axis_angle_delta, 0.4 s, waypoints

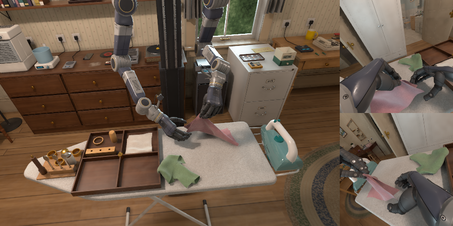R 406 28 950, -20 86 -46, 98 13 -18, 62, tips 15 9 124, 21 86 126, 4 85 126, -12 86 122, -28 88 109. L 421 98 1040, 11 -43 -90, -99 2 -13, 0, tips 13 -40 125, 20 -50 126, 5 -50 126, -13 -47 122, -28 -49 109. Base. Camera 1123 -77 1649, -77 3 -64, 8 100 -5

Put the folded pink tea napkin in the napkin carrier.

right position: 0.0 0.6 -0.2; rotation: -0.67 -0.48 0.57 0.1; gripper: 6.2; thumb: 0.0 0.0 0.0; index: 0.0 0.0 0.0; middle: 0.0 0.0 0.0; ring: 0.0 0.0 0.0; little: 0.0 0.0 0.0
left position: 0.0 0.0 0.0; gripper: 0.0; thumb: 0.3 -2.1 -0.8; index: 0.0 1.2 -0.5; middle: 0.0 0.6 -0.3; ring: 0.0 0.0 0.0; little: 0.0 -0.1 0.0
